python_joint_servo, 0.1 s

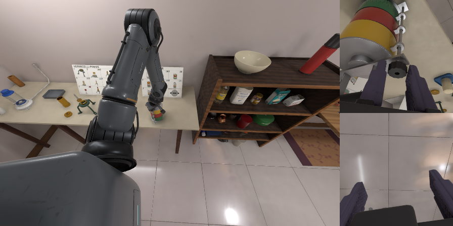R joints 25 1 0 75 4 -100 -4, 573 -254 887, 0 0 -100, 0 -100 0, 94. L joints -32 131 -47 121 -24 -12 -125, 133 651 979, -20 39 -90, -89 -46 0, 31. Torso joints 513. Base. Head 80 52. Camera 173 74 1639, 11 61 -79, 98 -17 0
right.servo_j([0.439, 0.011, -0.008, 1.311, 0.073, -1.750, -0.069])
right.gripper.move(0.094)
left.servo_j([-0.553, 2.287, -0.826, 2.108, -0.422, -0.213, -2.175])
left.gripper.move(0.031)
torso.move(0.513)
base.move(0.000, 0.000, 0.000)
head.move(1.397, 0.909)

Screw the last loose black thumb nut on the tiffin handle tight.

left.servo_j([-0.474, 2.281, -0.935, 2.103, -0.298, -0.172, -2.250])
head.move(1.395, 0.909)
